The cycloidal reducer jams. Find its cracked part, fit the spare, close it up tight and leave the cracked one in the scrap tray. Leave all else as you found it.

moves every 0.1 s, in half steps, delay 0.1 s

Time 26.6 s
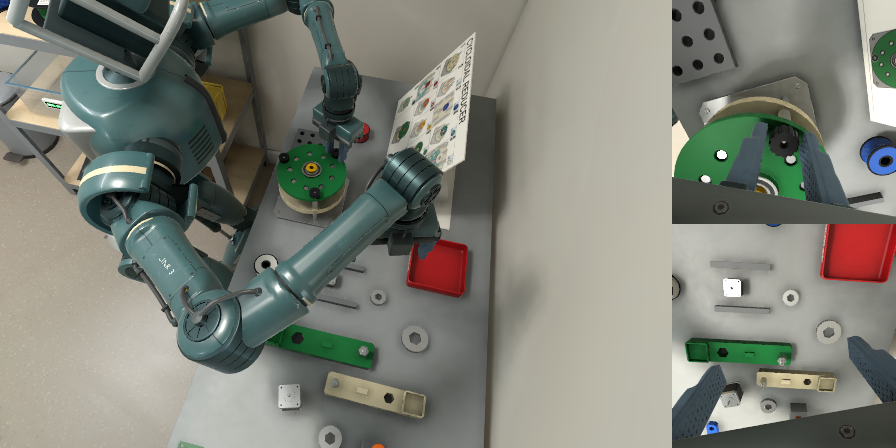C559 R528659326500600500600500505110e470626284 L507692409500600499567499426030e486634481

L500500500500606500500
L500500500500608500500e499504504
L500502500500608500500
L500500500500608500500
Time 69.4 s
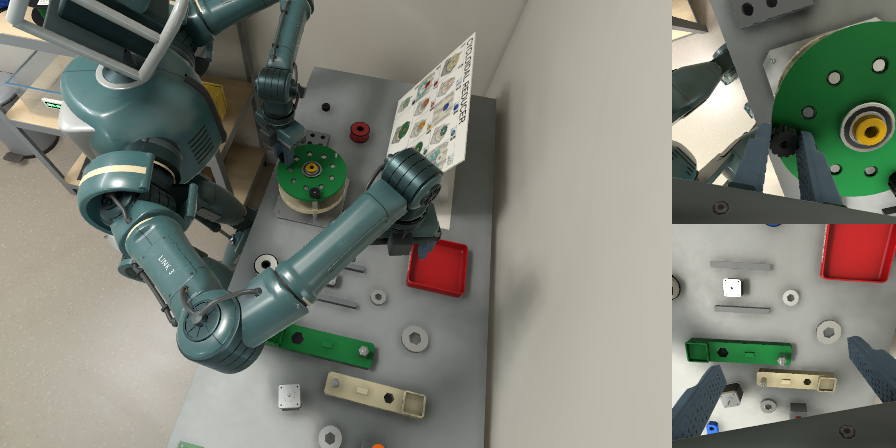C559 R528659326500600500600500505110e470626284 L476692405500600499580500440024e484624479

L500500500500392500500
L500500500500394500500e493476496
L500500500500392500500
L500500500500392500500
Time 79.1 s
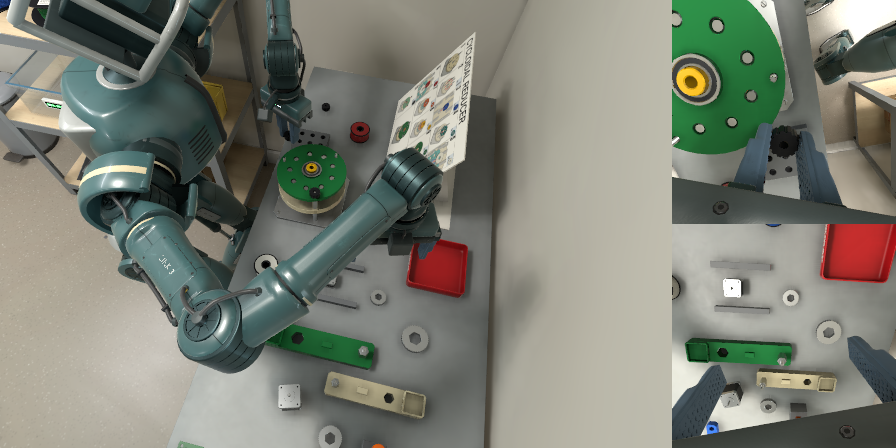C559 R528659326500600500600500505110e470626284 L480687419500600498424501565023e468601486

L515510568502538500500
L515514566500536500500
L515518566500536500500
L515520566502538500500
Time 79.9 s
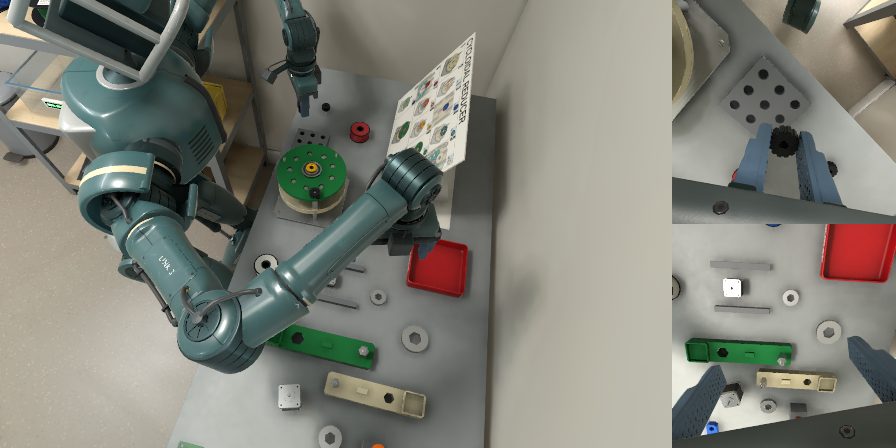C559 R528659326500600500600500505110e470626284 L487694448500600499472501596023e456616513

L516522564502536500500e467550542
L516524564502538500500
L514526560500538500500
L511534549500538500500e475542523
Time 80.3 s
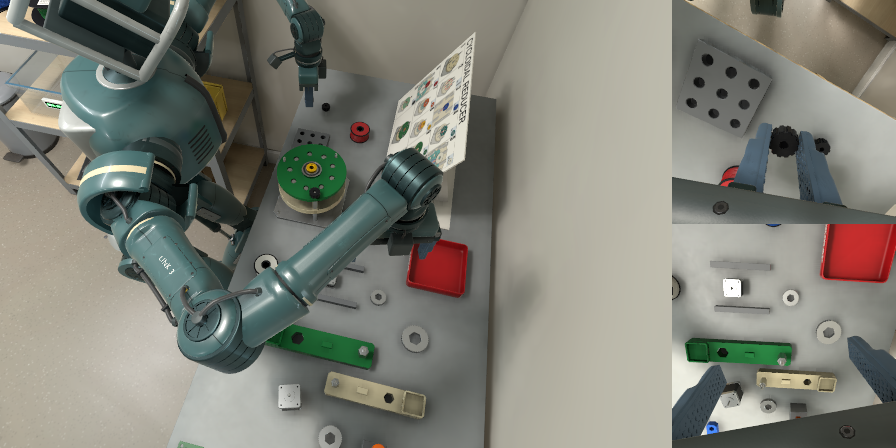C559 R528659326500600500600500505110e470626284 L490699463500600499500501600023e448626522

L509544536500538500500e487540516
L506556522500538500500e498530508
L502562509500536498500
L500558502500530498500
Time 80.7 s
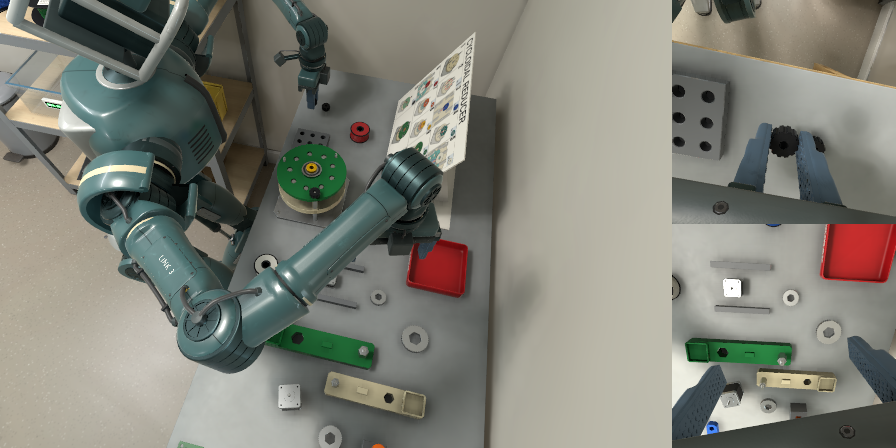C559 R528659326500600500600500505110e470625284 L492710470500600499529501596023e445634525

L500552502500524500500e508530502
L500538500500514500500e506530501
L500526500e507516497
L500512500
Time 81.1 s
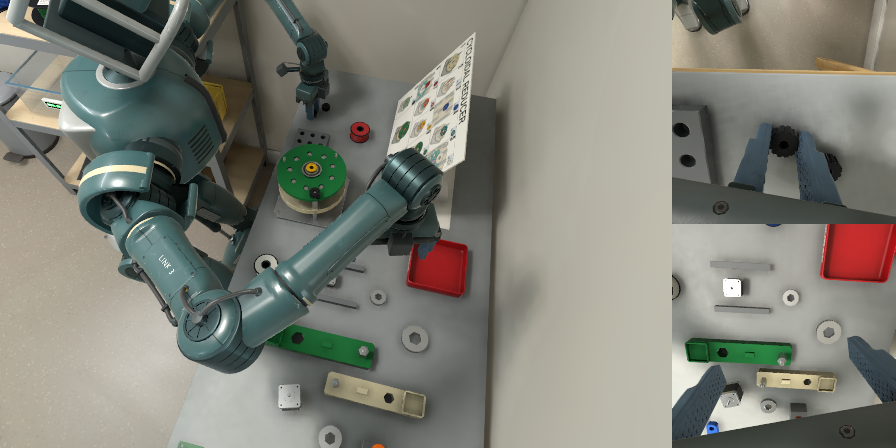C559 R528659326500600500600500505110e470626284 L492720470500600499543501590023e447640525

L500504500
hold
hold
L500502500500500500510
L500500500
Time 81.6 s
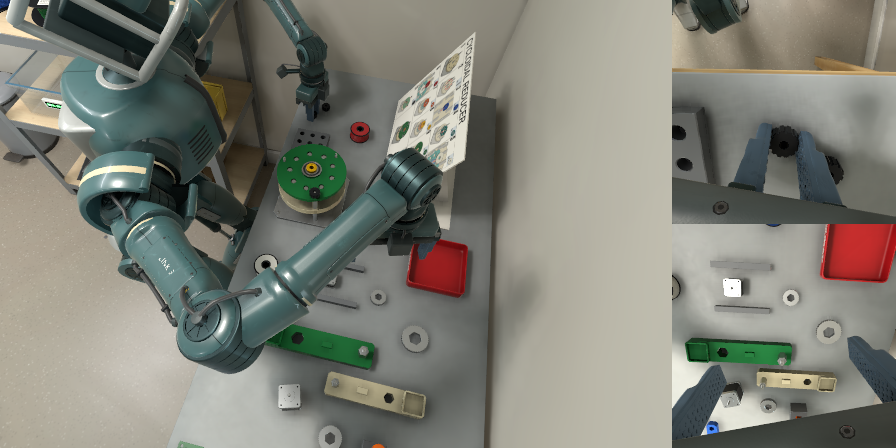C559 R528659326500600500600500505110e470626284 L492721470500600499543501590023e447640525

hold
hold
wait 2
L500474500500508500500
L500446500500516500503
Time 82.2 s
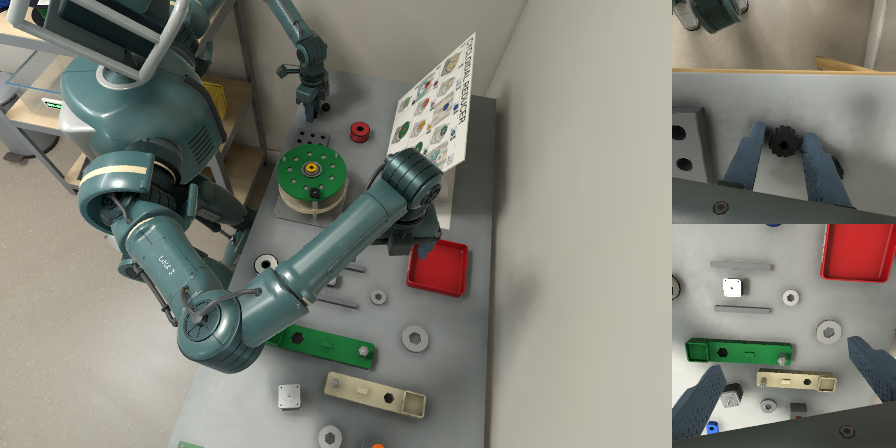C559 R528659326500600500600500505110e470626284 L492721470500600499543501590033e447640525

L500432498500524500500
L499432494500532500500
L501438484500536500500
L502448472500538500500e515470489
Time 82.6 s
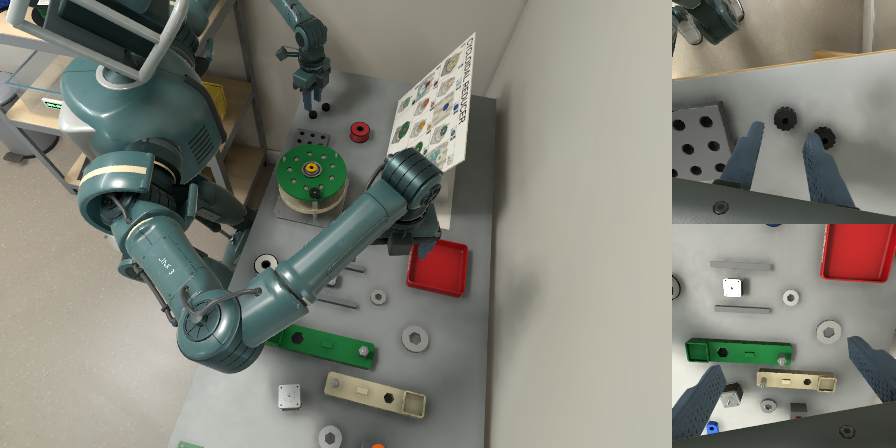C559 R528659326500600500600500505110e470626284 L492708469501600499558500581036e444637526

L501458455500538500500
L502466441500536500500
L503472435500536500500
L503474433500536500500
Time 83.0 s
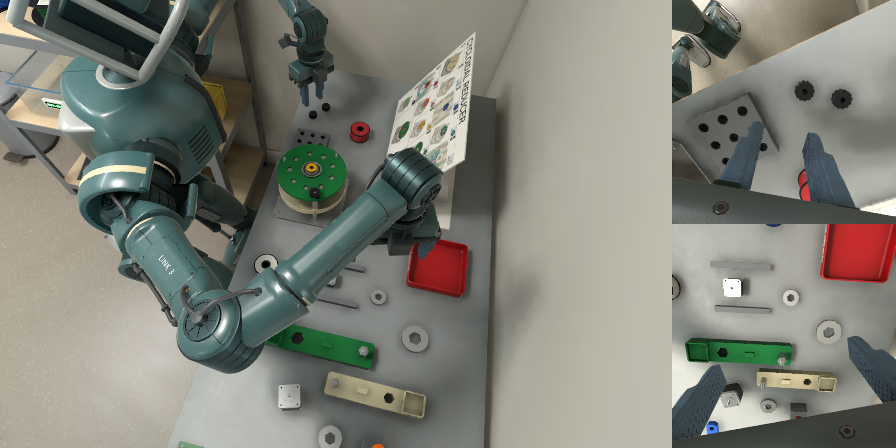C559 R528659326500600500600500505110e470626284 L492698460501600499579500561036e450631522

L504474431500536500500
L504474431500536500500
L504474431500536500500e547472450
L504474431500536500500
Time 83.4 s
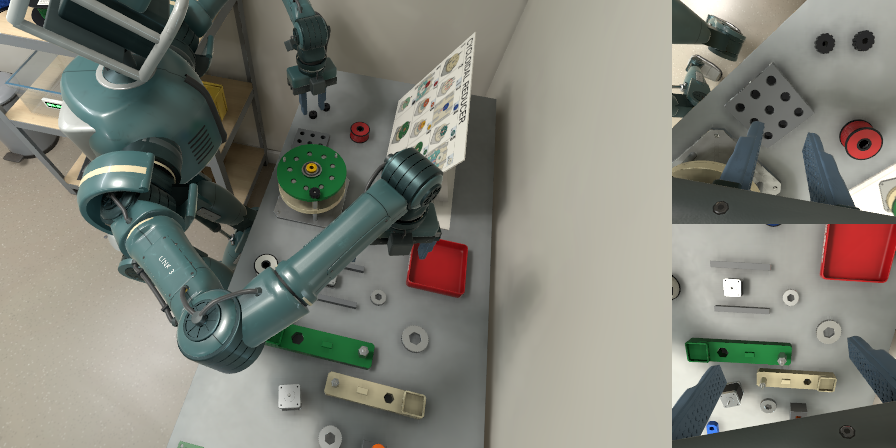C559 R528659326500600500600500505110e470626284 L493692445501600499593500537036e461626513

L504476431500536500500
L502482431500536500500
L502488429498536500500
L504492429498534500500e537490440
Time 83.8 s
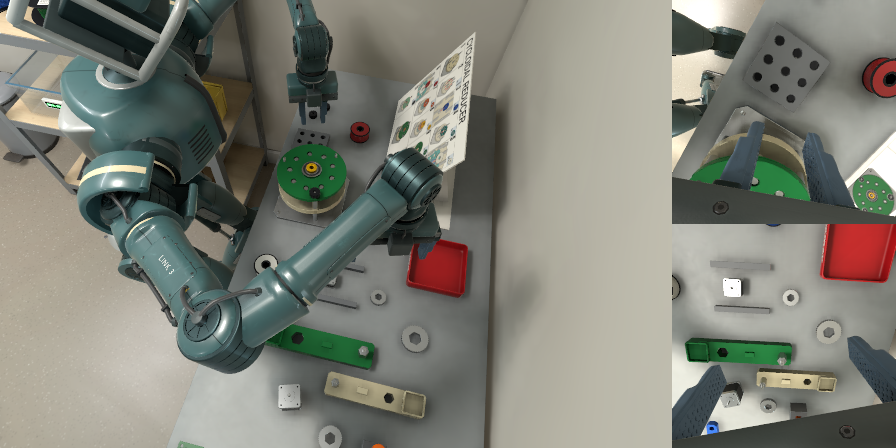C559 R528659326500600500600500505110e470625284 L493687429500600500600500509036e471621501

L504496429500534500500e535492438
L502500427500536500500e535500436
L502500427498536500500e531502435
L504500427498536500500e528502434
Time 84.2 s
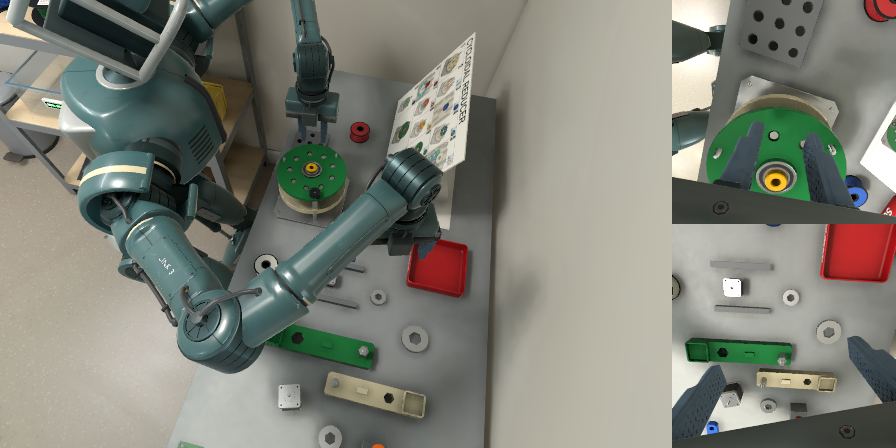C559 R528659326500600500600500505110e470626284 L494686413500600500598500482036e480620487

L502500427500536500500e524502431
L502500427500536500500
L502500427498536500500
L502500427498536500500
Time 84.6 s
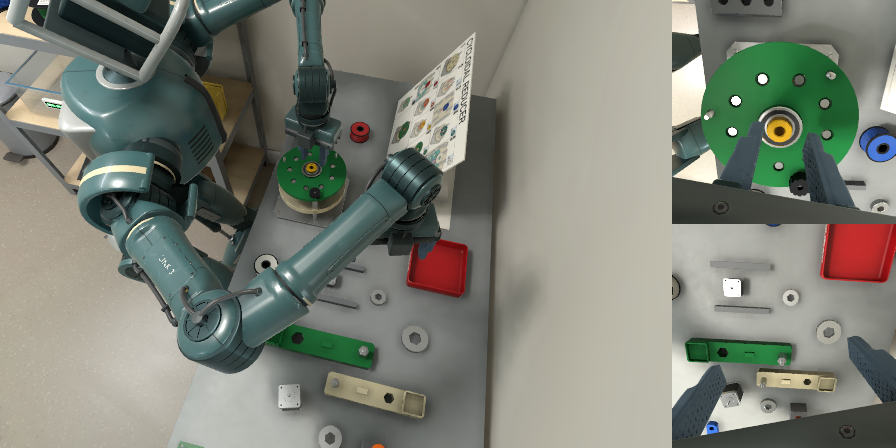C559 R528659326500600500600500505110e470626284 L494686397500600500589500455036e485621471

L504504431500536498500
L504510440500534498500
L501518464498522500500
L500526490498508500500e502508488
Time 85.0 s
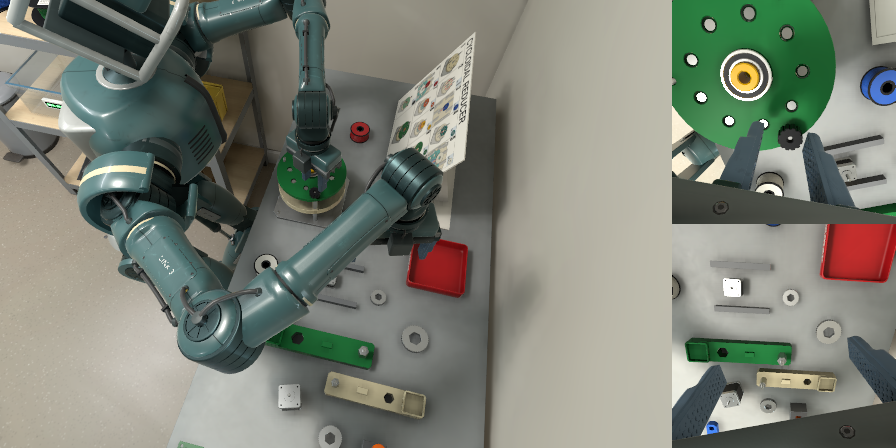C559 R528659326500600500600500505110e470626284 L495687382500600500574500432036e488624457

L500528500
L500524500500500500500
L500516500
hold
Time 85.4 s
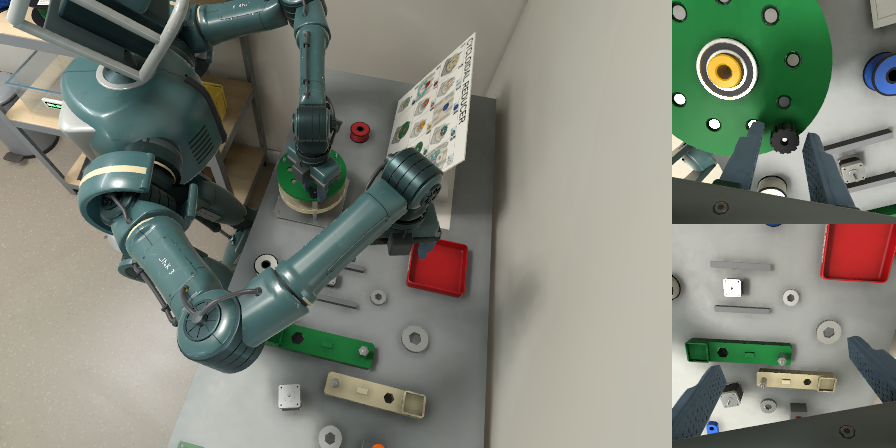C559 R528659326500600500600500505110e470626284 L495692380500600499571499430036e489626455

hold
hold
L500498500500500500479
hold
hold
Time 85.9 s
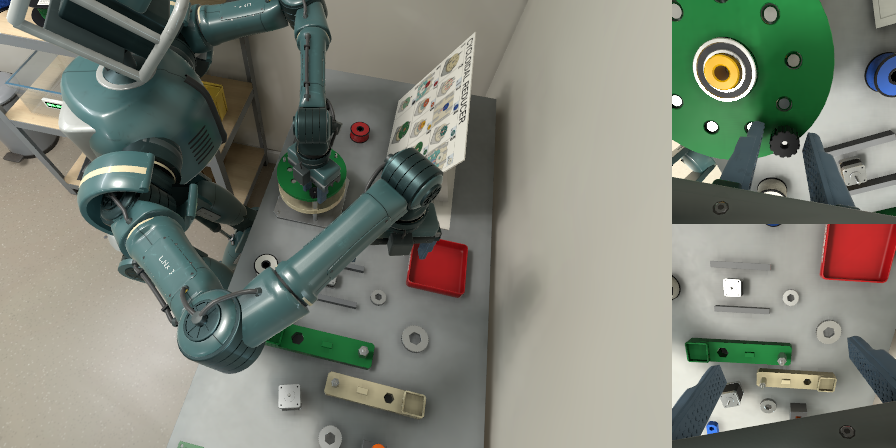C559 R528659326500600500600500505110e470626284 L495693380500600499571499430033e489627455

L500500502
hold
hold
L500500502500476500500
L502500502500432500500
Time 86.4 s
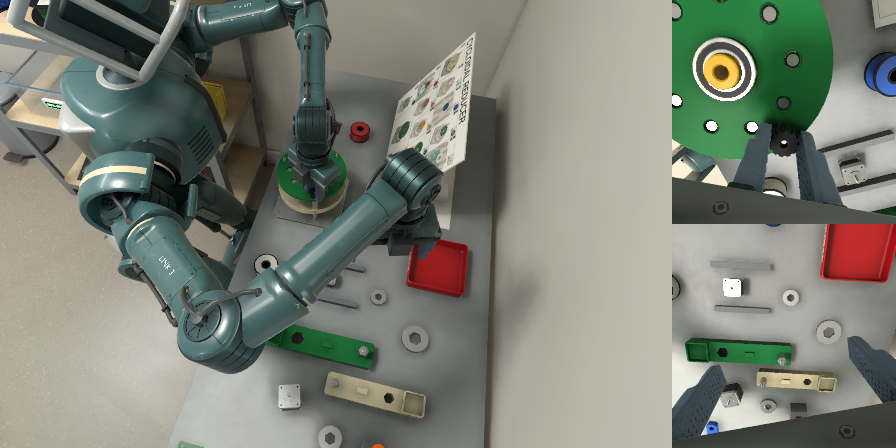C559 R528659326500600500600500505110e470626284 L495693380500600499571499430024e489627455

L502500502500402500500e495480497
L502500502500392500500
L502500502500390500500e491474492
L500500502500392500500
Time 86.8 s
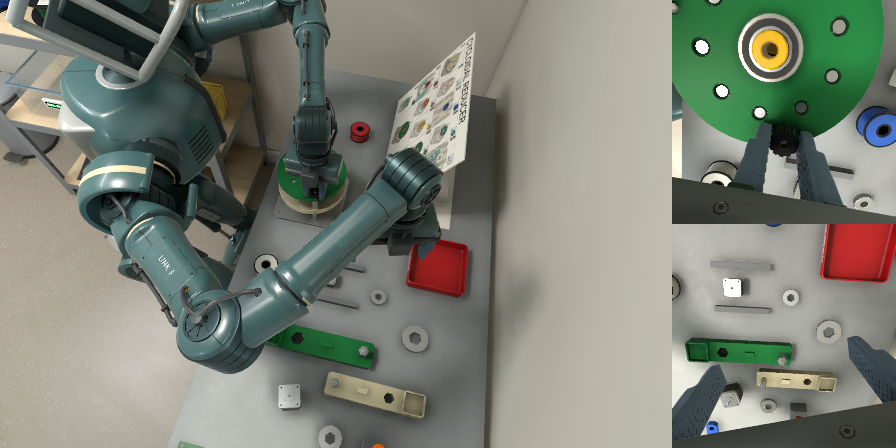C559 R528659326500600500600500505110e470625284 L495693380500600499599500486024e488623454

L500500502500392500500
L500500502500392500500e489474492
L500500502500392500500
L500500500500392500500
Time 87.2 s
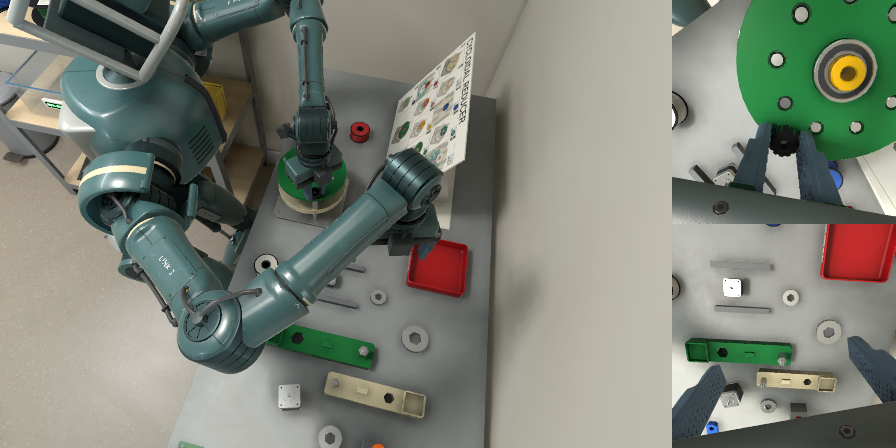C559 R528659326500600500600500505110e470626284 L495693380500600499578501563024e486618453

L500500500500392500500e486470489
L500500500500392500500
L500500500500392500500
L500500500500394500500e480468486
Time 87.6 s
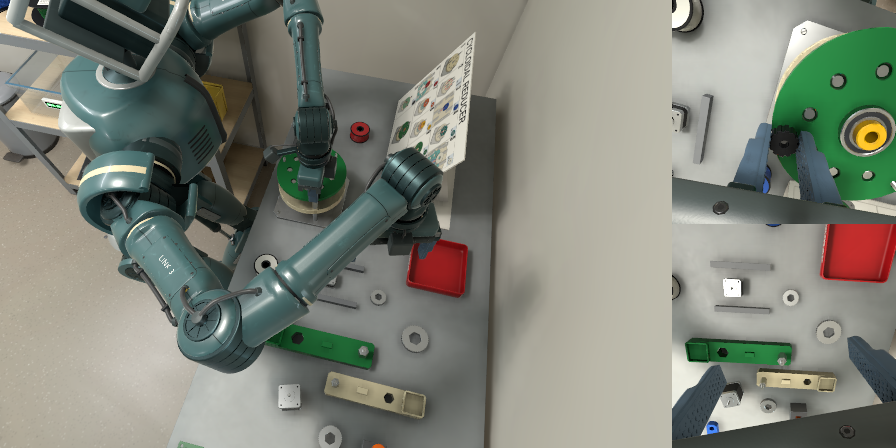C559 R528659326500600500600500505110e470626284 L495693380500600499506501600024e483612451

L500498500500394500500
L500498500500394500500
L500498500500394500500e478468479
L500498500500392500500
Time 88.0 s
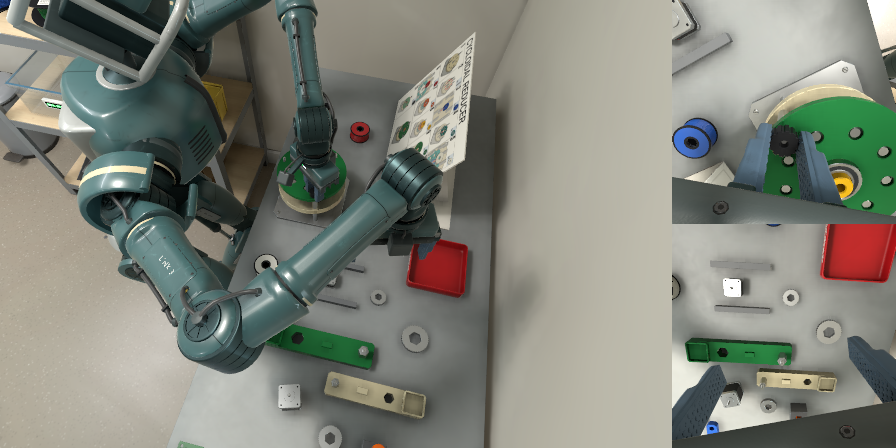C559 R528659326500600500600500505110e470626284 L495693380500600499431501573024e479606447

L500498500500418500510
L500498500500462500506
L500498500500490498500
L500500500
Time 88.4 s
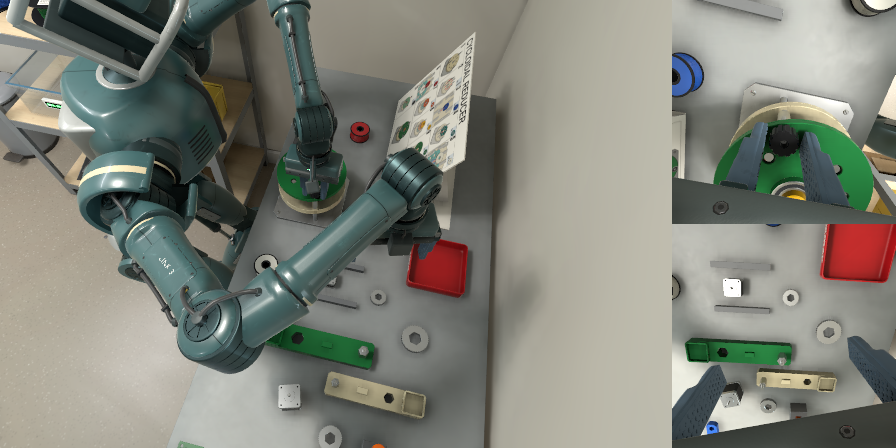C559 R528659326500600500600500505110e470626284 L495693380500600499403500523034e476601444

hold
hold
L500500500500546500500e511512508
L500500500500592500500
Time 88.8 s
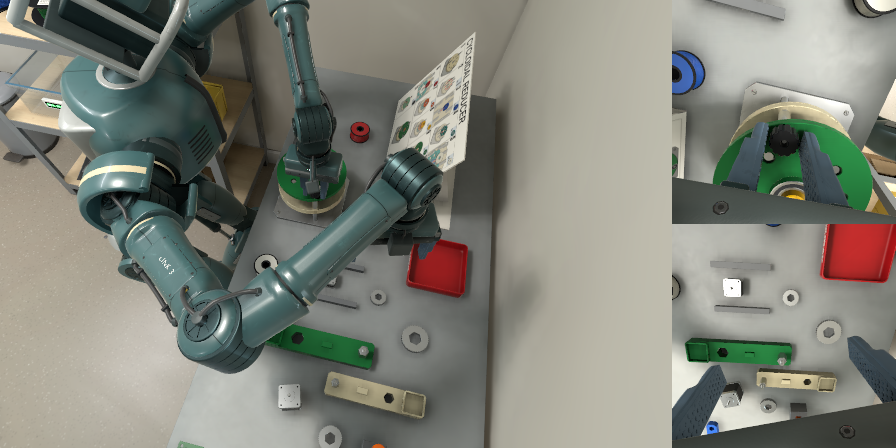C559 R528659326500600500600500505110e470626284 L495693380501600499404501527030e475601444

L500500500500608500500e524530521
L502500500502608500500
L500500500502608500500e519530516
L500502500500606500500
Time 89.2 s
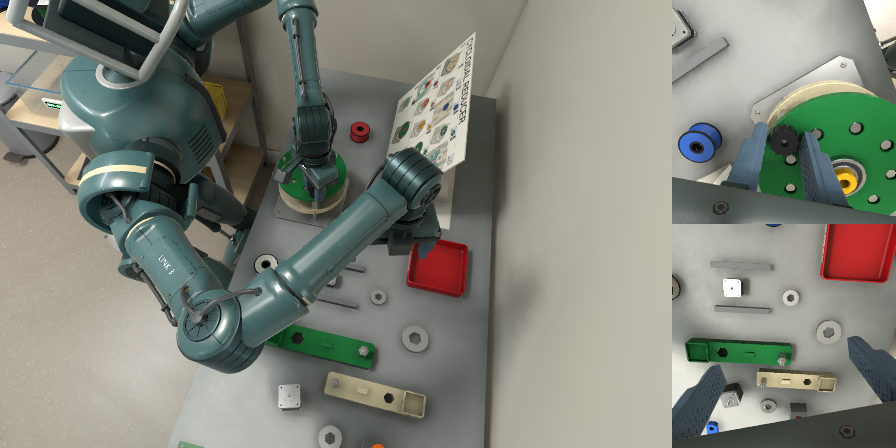C559 R528659326500600500600500505110e470625284 L495692380500600499454501589030e480607448

L500502502500606500500e515528515
L500500502500608500500
L500500500500608500500e514526511
L500500500502606500500
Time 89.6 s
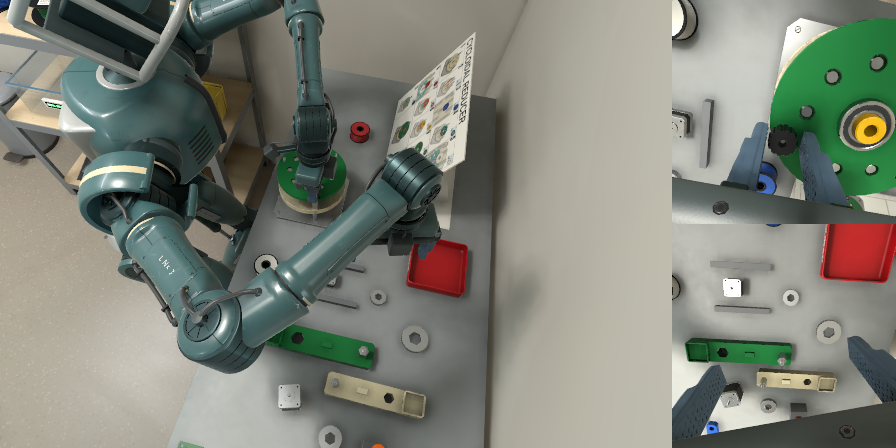C559 R528659326500600500600500505110e470626284 L495693380500600499534501594030e484614452

L500500500502606500500
L500502500500608500500e509524506
L500500500500608500500
L500500500500608500500
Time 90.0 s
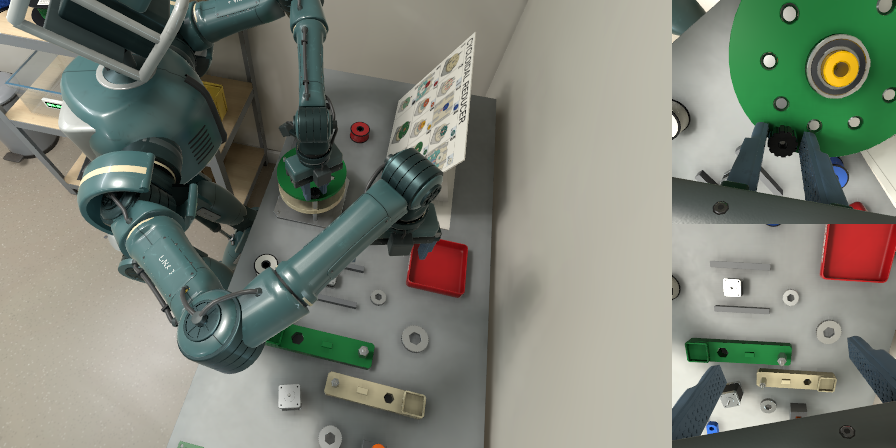C559 R528659326500600500600500505110e470626284 L495693380500600499592500539030e487620454

L500500500500608500500e507520504
L500500500500606500500
L500500500500606500500
L500502500500608500500e504514501
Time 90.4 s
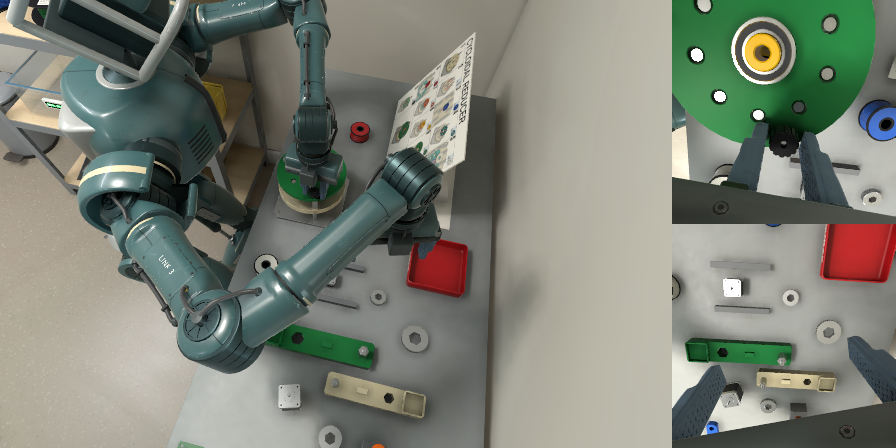C559 R528659326500600500600500505110e470626284 L495692380500600499591499459030e488625455

L500502500500608500500
L500500498500608498500
L500500500500606498500
L500500500502608500500e504514503
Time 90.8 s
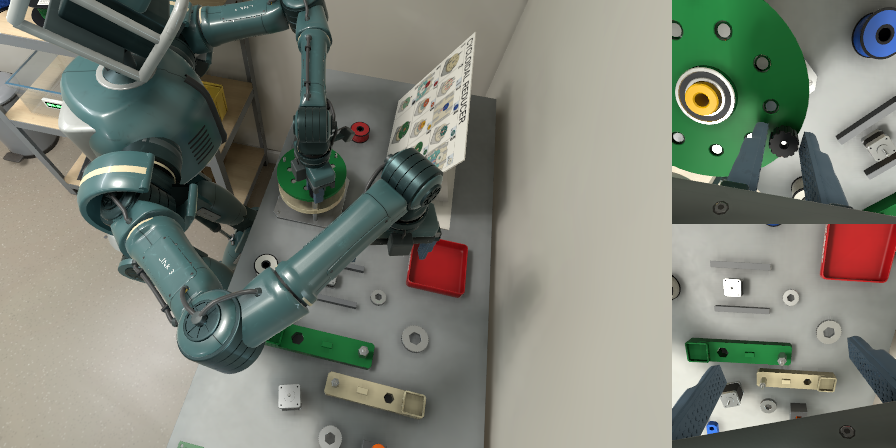C559 R528659326500600500600500505110e470626284 L495693380500600499532499405030e489629456

L500500500502608500500
L500500500500606500500e502510500
L500500500500608500500
L500500500500608500500
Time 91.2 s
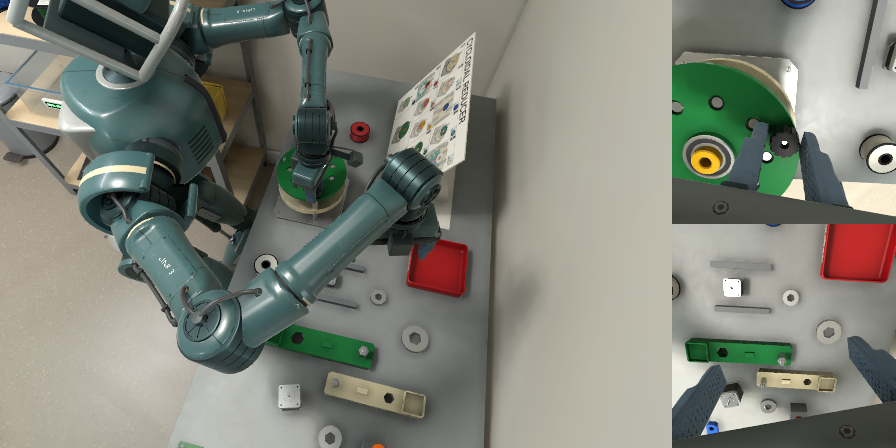C559 R528659326500600500600500505110e470626284 L495693380500600499452500412030e490632456

L500500500500608500500e502510500
L500500500500600500500
L500500500500562500500
hold
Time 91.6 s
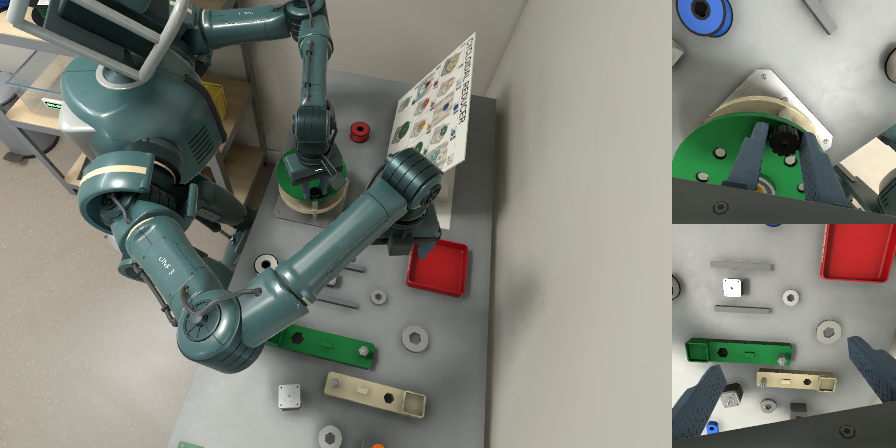C559 R528659326500600500600500505110e470626284 L495693380501600499405500469030e491635456

hold
hold
L500500500500500500489
hold
hold
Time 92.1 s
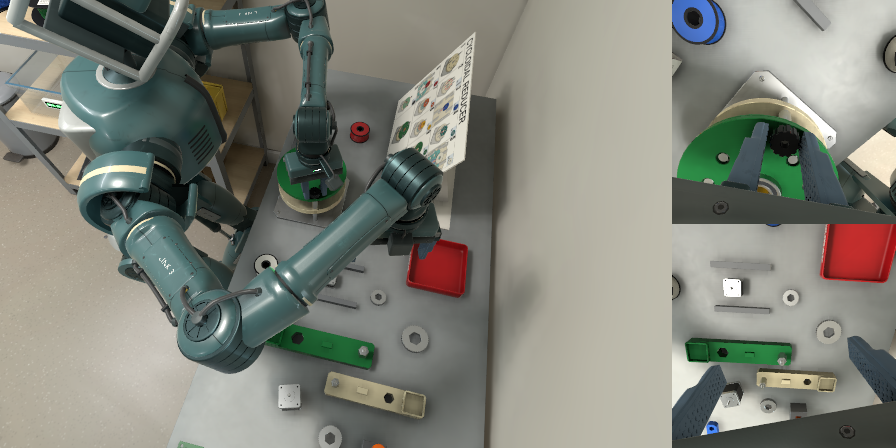C559 R528659326500600500600500505110e470626284 L495693380500600499404500473025e491635456

hold
L502500500500474500500
L502500500500432500494
L502500500500402500500e498486500
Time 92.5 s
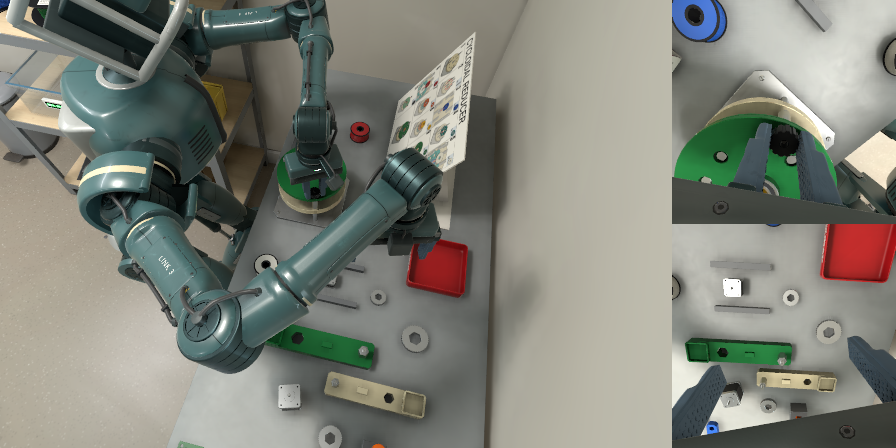C559 R528659326500600500600500505110e470626284 L495693380500600499406500465023e491635456

L502500500500392500500
L502500500500392500500e496482499
L502500500500392500500
L502500500500390500500
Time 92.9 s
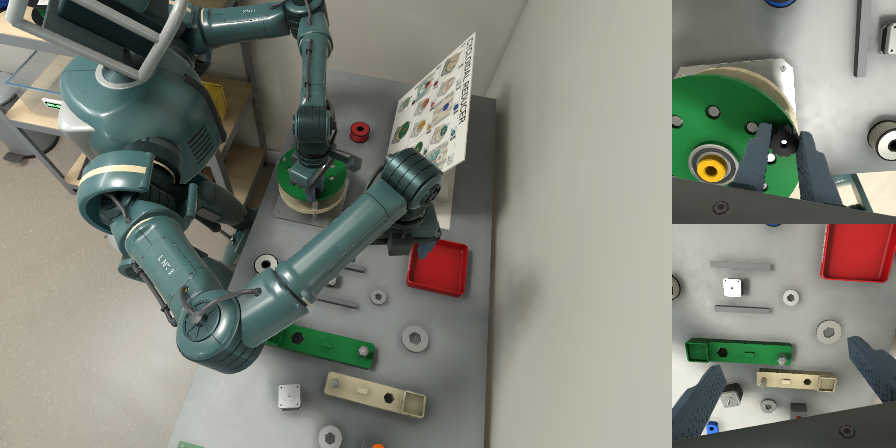C559 R528659326500600500600500505110e470626284 L495693380500600499457499410023e490632456

L502500500500390500500e496482499
L502500500500392500500
L502500500500392500500
L502500500500392500500e494478499
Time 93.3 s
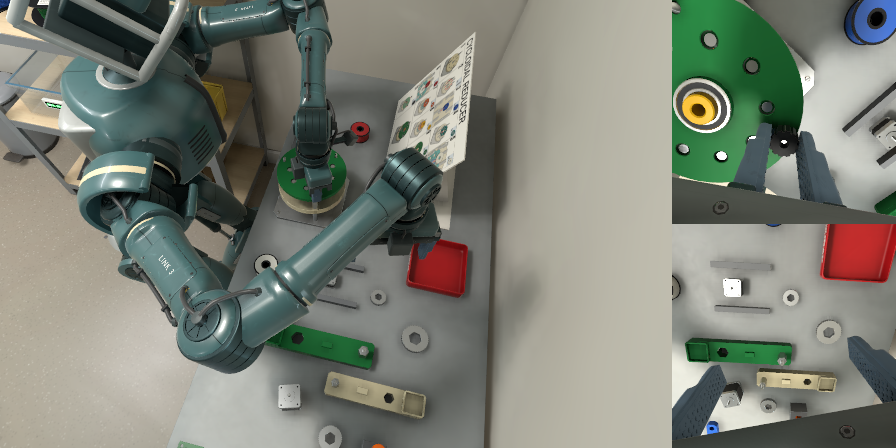C559 R528659326500600500600500505110e470626284 L495693380500600499538499407023e490629455

L502500502500392498500
L502500502500392498500
L502500502500392500500e495480497
L502500502500392500500
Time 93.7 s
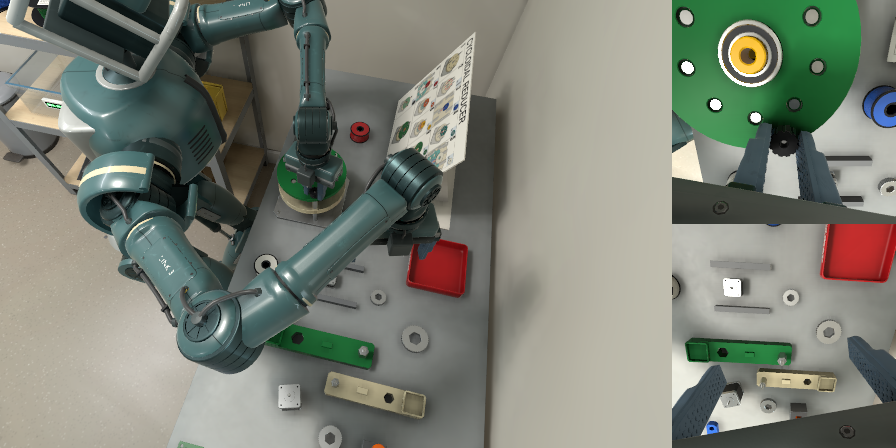C559 R528659326500600500600500505110e470626284 L495693380500600499594500465023e488625455

L502500502500392498500e491474496
L502500502500390498500
L502500502500390500500e489474494
L502500502500392500500
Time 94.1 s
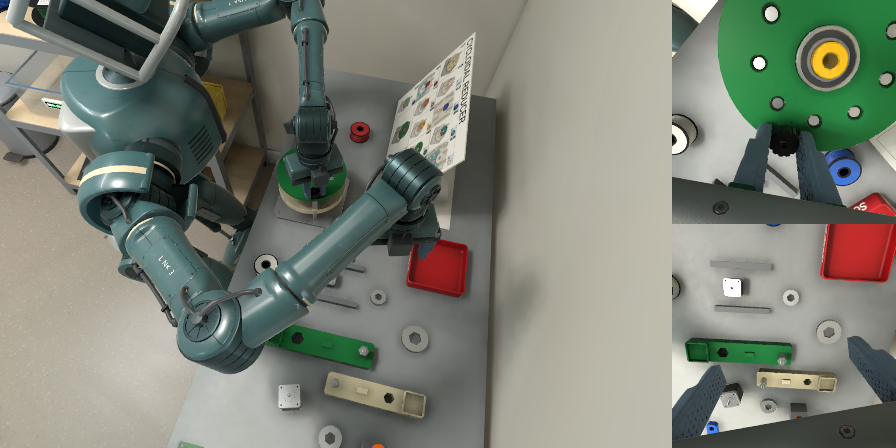C559 R528659326500600500600500505110e470626284 L495693380500600499589500545023e487620454

L500500502500392500500
L500500502500392500500e488470489
L500500500500392500500
L500500500500392500500
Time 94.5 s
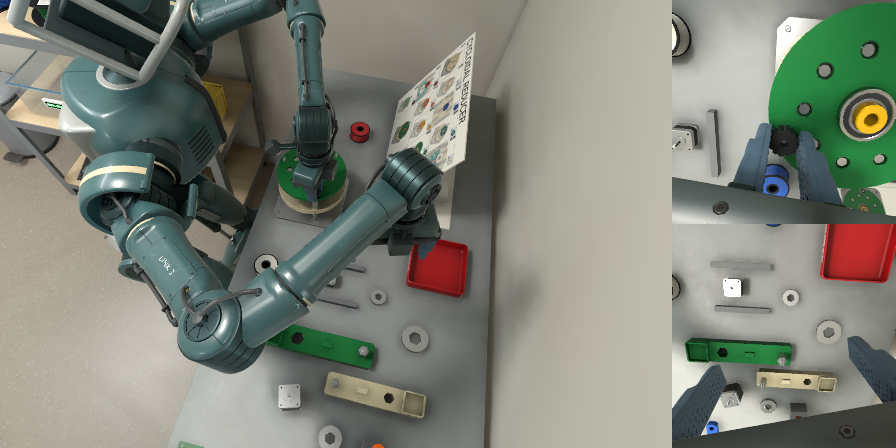C559 R528659326500600500600500505110e470625284 L495693380500600499528501596023e484614452

L500498500500392500500e480468486
L500498500500392500500
L500498500500392500500
L500498500500392500500e478466479
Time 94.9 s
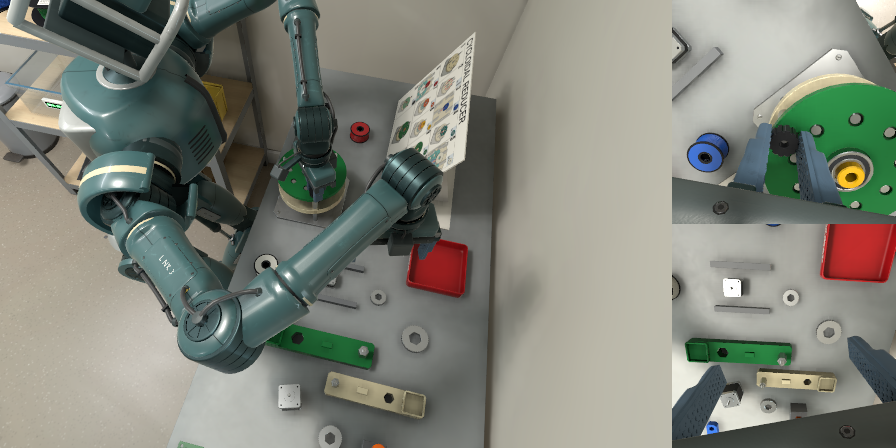C559 R528659326500600500600500505110e470626284 L495693380500600499448501585023e481608449

L500498500500392500500
L500498500500418500510
L500498500500462500506
hold
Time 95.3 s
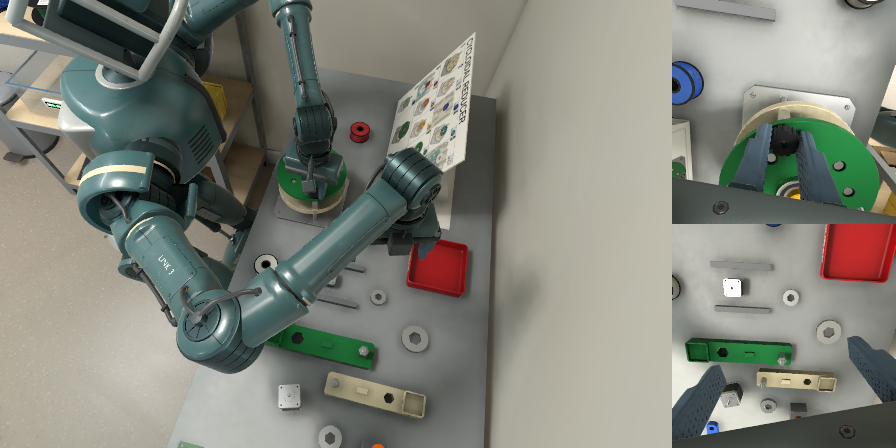C559 R528659326500600500600500505110e470625284 L495693380500600499404500527024e477602445

hold
L500500500502500500500
hold
L500502500500500500500
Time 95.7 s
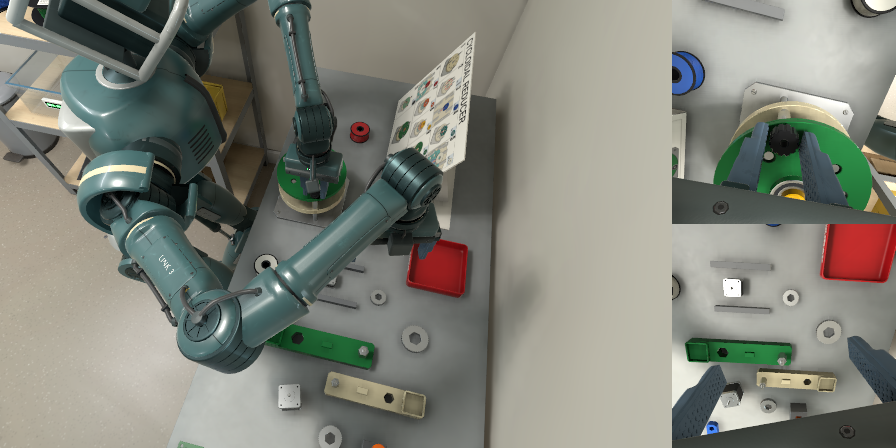C559 R528659326500600500600500505110e470625284 L495692380500600499403500523029e476602445

hold
L500500500
L500500500500524500500
L500500500500568500500e512516513
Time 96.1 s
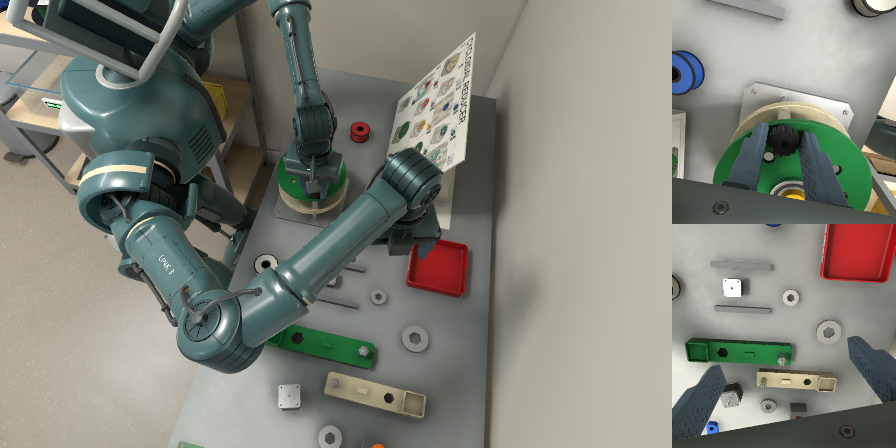C559 R528659326500600500600500505110e470625284 L495692380500600499403500523029e476602444

L500500500500598500500
L500500500500606500500
L502500500500608500500e519528518
L502500500500608500500
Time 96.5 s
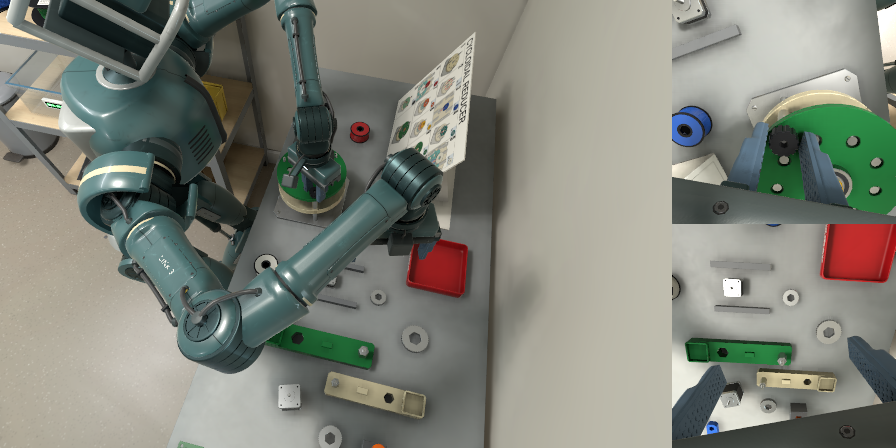C559 R528659326500600500600500505110e470626284 L495692380500600499436501577029e480608448

L500500500500606500500
L500500500500608500500e516526513
L500500500500608500500
L498502500500608500500
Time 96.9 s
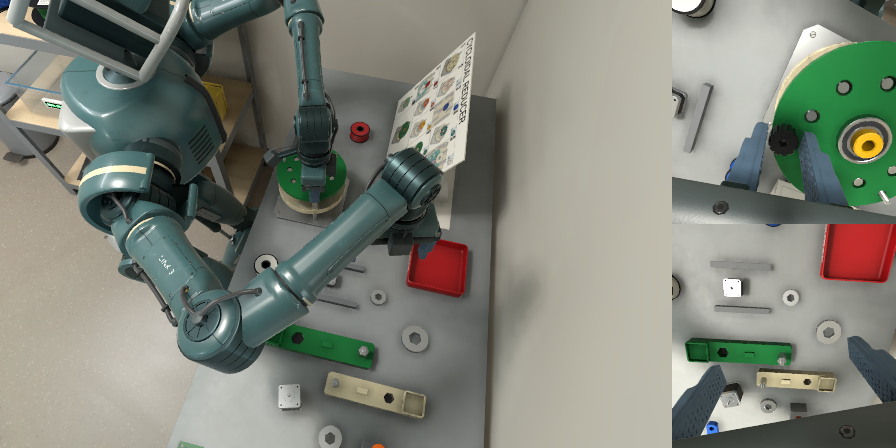C559 R528659326500600500600500505110e470625284 L495692380500600499514501599029e484614452

L500502500500606500500e509522508
L500500500500608500500
L500498500500608498500
L500500500500608498500e507520504
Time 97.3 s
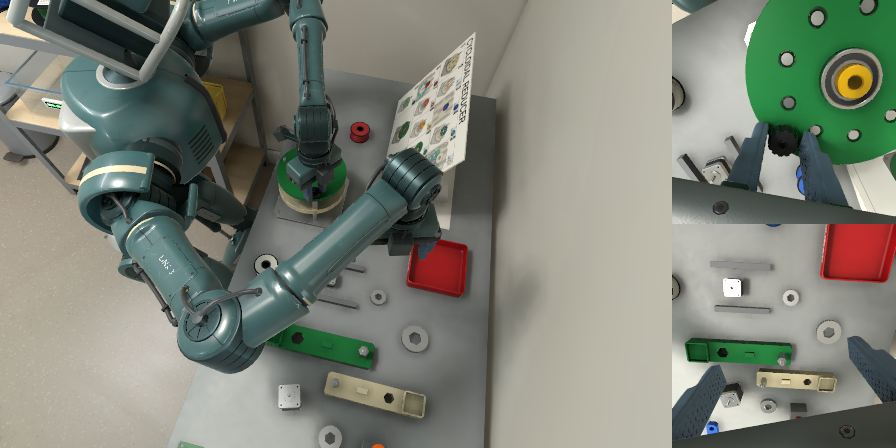C559 R528659326500600500600500505110e470626284 L495692380500600499582501557029e486619454

L500502500502608500500
L500500500502606500500
L500500500500606500500e505516505
L500500500500608500500
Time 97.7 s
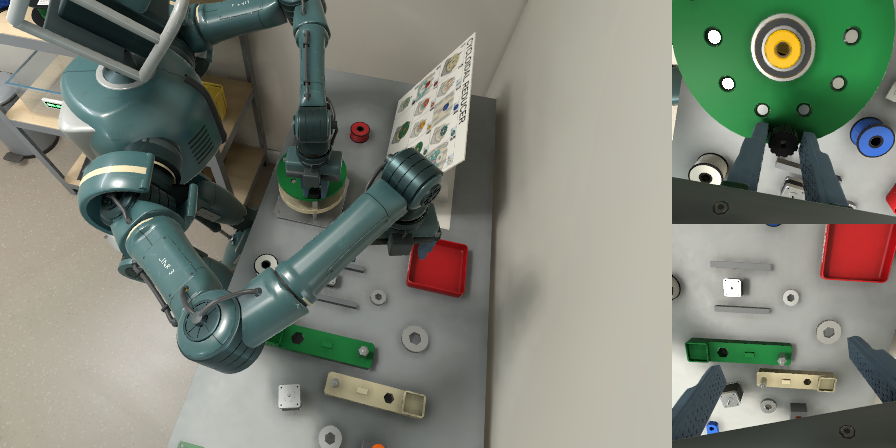C559 R528659326500600500600500505110e470626284 L495692380500600499598500479029e488625455

L500500500500608500500
L500502500500608500500e505520503
L500502502500608500500
L500500500500606500500e502510498
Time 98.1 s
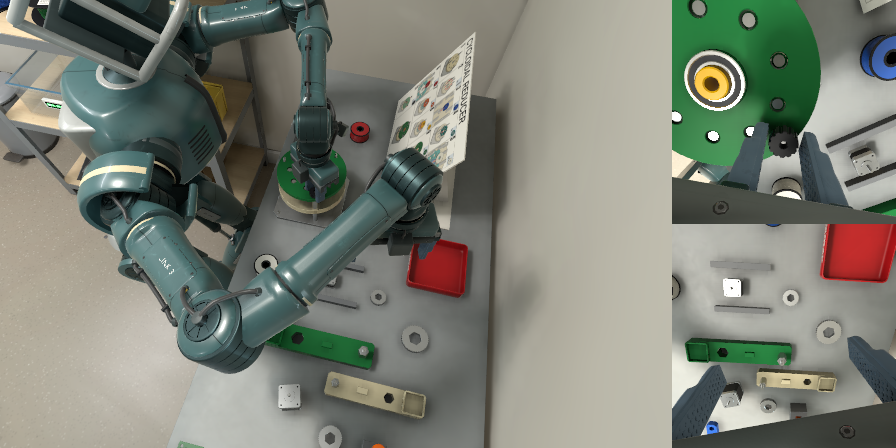C559 R528659326500600500600500505110e470626284 L495692380500600499550499414029e489629456

L500500500500608500500
L500500500500608500500
L500500500500608500500e502512498
L500500500500608500500
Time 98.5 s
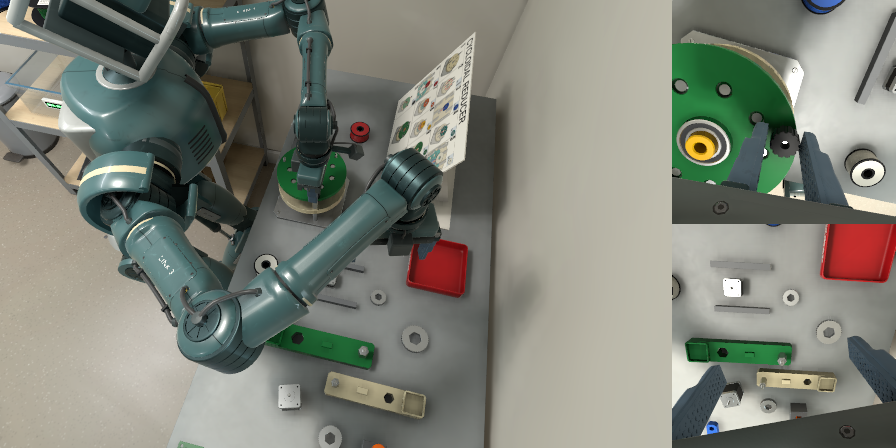C559 R528659326500600500600500505110e470626284 L495692380500600499471499404029e490632456

L500500500500608500500
L500500500500606500500e502510500
L500500500500582500500
L500500500500540500500
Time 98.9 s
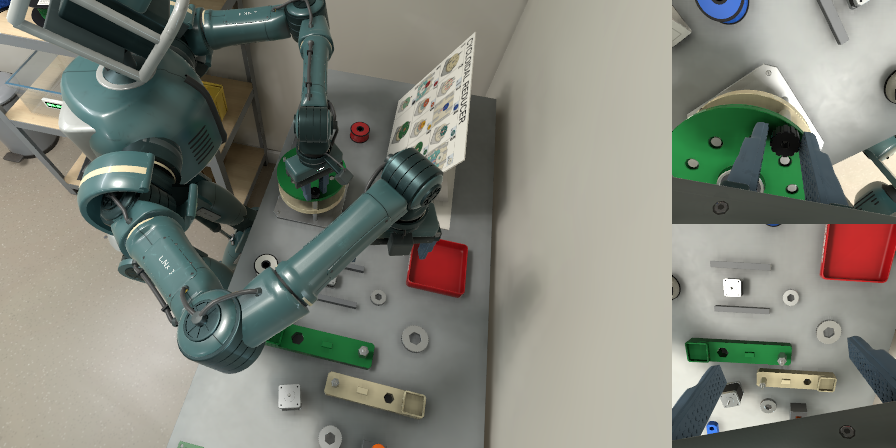C559 R528659326500600500600500505110e470626284 L495692380500600499410500457029e491635456

hold
L500500500
hold
hold
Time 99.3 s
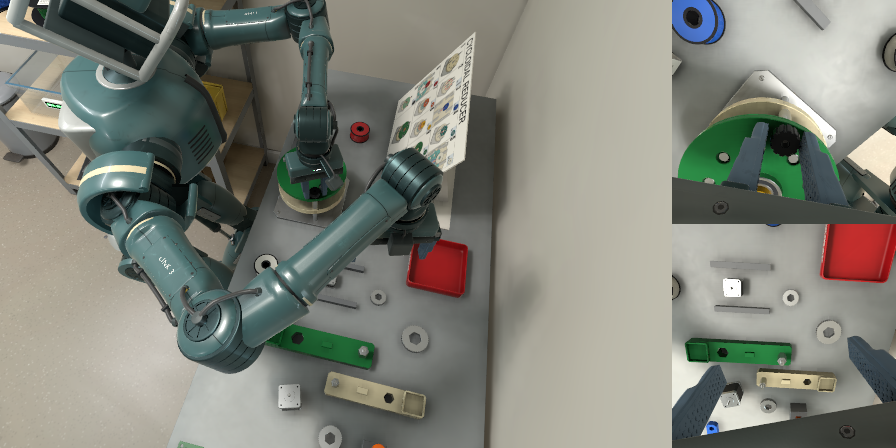C559 R528659326500600500600500505110e470626284 L495692380500600499404500473029e491635456

L500500500500500500489
hold
hold
hold
L502500500500492498494
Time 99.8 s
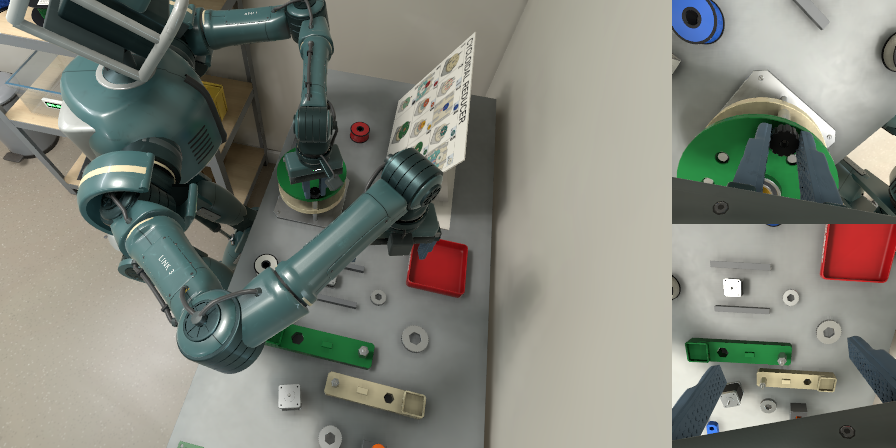C559 R528659326500600500600500505110e470626284 L495692380500600499404500473024e491636456

L502500500500454498500
L502500500500412498500e498490498
L502500500500394498500
L502500500500392498500e496482497
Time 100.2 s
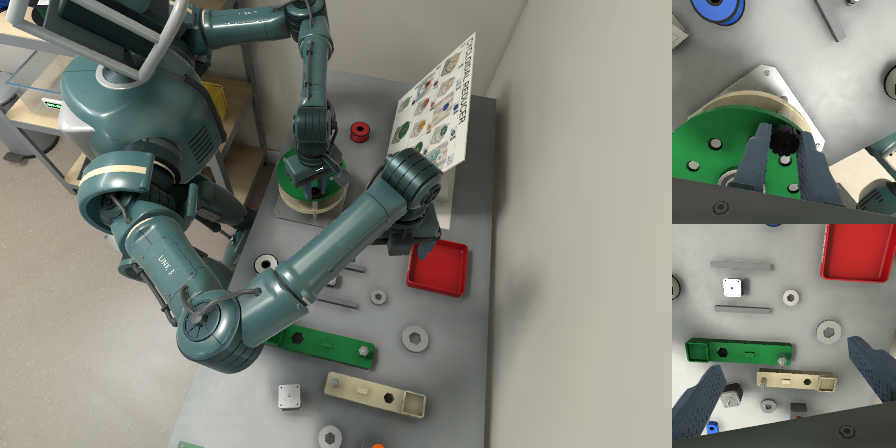C559 R528659326500600500600500505110e470626284 L495692380500600499418499442024e491635456

L502500500500392498500
L502500500500392498500
L502500500500392500500e496482497
L502500500500392500500
